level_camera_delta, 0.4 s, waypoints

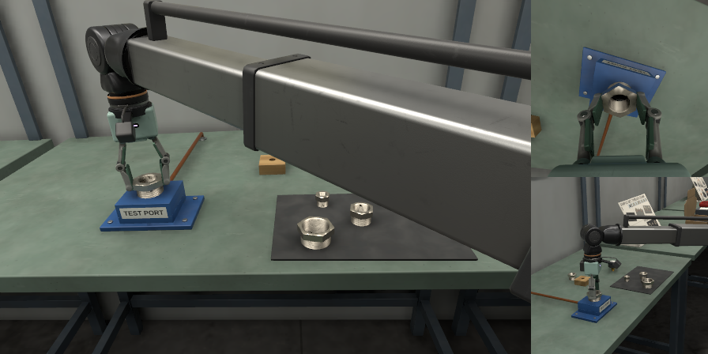R -235 277 586, 0 100 0, -97 0 -26, 52. Base. Camera 354, -3 44 90, 100 6 0

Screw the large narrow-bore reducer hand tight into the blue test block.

R501506500500500500490 B500500500
